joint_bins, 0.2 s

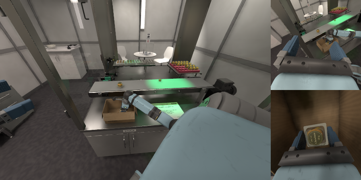R joints 11 30 -4 96 43 -89 143, 571 -419 714, 23 23 -94, 71 -70 0, 63. L joints 47 22 -36 119 71 -49 149, 539 6 1149, 30 -95 -7, -88 -25 -41, 94. Torso joints 230. Camera 125 -67 1318, 53 -63 -57, -76 -65 0

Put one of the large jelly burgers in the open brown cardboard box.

126 126 127 121 126 136 124 166 128 128 128 128 128 128 128 255 128
